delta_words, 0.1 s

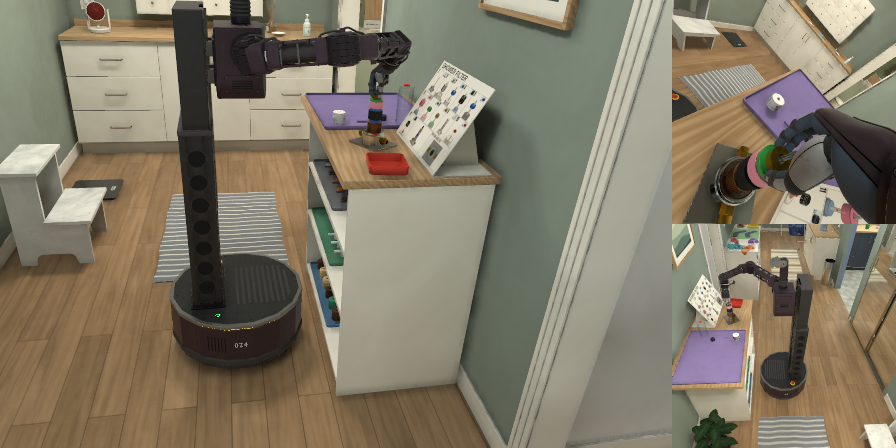R 155 429 1759, 0 100 -1, -35 1 94, 27, tips 13 20 104, 20 59 105, 6 61 105, -8 35 49, -19 34 44. Base. Camera 1463, 2 46 89, 100 -5 0

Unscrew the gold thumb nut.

R left 1 up 1 cw 28 open 15t500492500i500509500m500508500r499500502l500500501 B500500500
